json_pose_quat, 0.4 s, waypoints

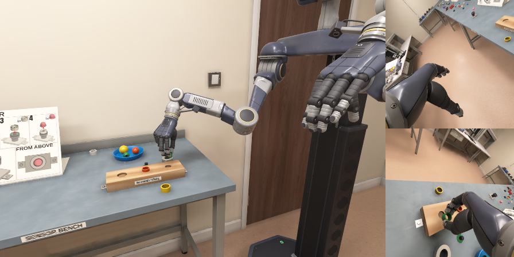R 583 -188 93, -1 0 -100, 71 70 -1, 18, tips 15 29 124, 24 61 125, 7 62 125, -10 43 56, -22 42 51. L 396 337 334, 0 0 -100, -100 0 0, 96, tips 15 12 123, 21 -106 124, 4 -106 125, -13 -107 122, -28 -104 102. Base. Camera 780 612 439, -34 -90 -29, -93 36 -2
{"right": {"position": [0.583, -0.188, 0.093], "rotation": [0.002, -0.384, -0.923, 0.003], "gripper": 0.018, "thumb": [0.015, 0.029, 0.124], "index": [0.024, 0.061, 0.125], "middle": [0.007, 0.062, 0.125], "ring": [-0.010, 0.043, 0.056], "little": [-0.022, 0.042, 0.051]}, "left": {"position": [0.396, 0.337, 0.334], "rotation": [0.002, 0.707, -0.707, 0.000], "gripper": 0.096, "thumb": [0.015, 0.012, 0.123], "index": [0.021, -0.106, 0.124], "middle": [0.004, -0.106, 0.125], "ring": [-0.013, -0.107, 0.122], "little": [-0.028, -0.104, 0.102]}, "base": [0.000, 0.000, 0.000]}

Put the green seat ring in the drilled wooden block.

{"right": {"position": [0.596, -0.174, 0.072], "rotation": [0.000, -0.370, -0.929, 0.001], "gripper": 0.003, "thumb": [0.016, 0.038, 0.122], "index": [0.023, 0.057, 0.124], "middle": [0.006, 0.057, 0.123], "little": [-0.021, 0.041, 0.052]}, "left": {"position": [0.395, 0.337, 0.334], "rotation": [0.001, 0.707, -0.707, 0.000]}, "base": [0.000, 0.001, 0.001]}
